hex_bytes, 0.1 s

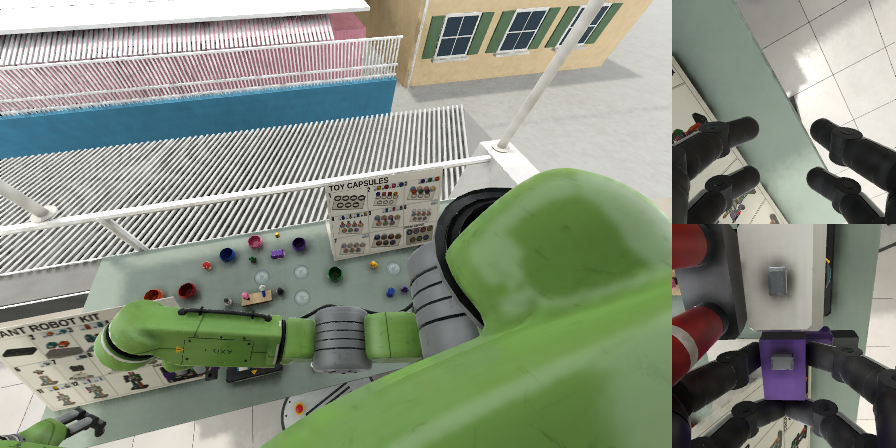R -311 637 90, -8 99 6, 19 7 -98, 21, tips 18 -18 147, 18 19 145, -18 6 142, -18 -6 142. L -549 703 -83, -1 100 0, -31 -1 -95, 32, tips 18 24 147, 18 -24 147, -18 -24 146, -18 24 147. Base. Camera 847, 0 82 58, 100 0 0

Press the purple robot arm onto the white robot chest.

7FE8027E7800800800D2F800800800800800800800800800800800800800800800800800800BF6800800800800800800800800800800800800800800800
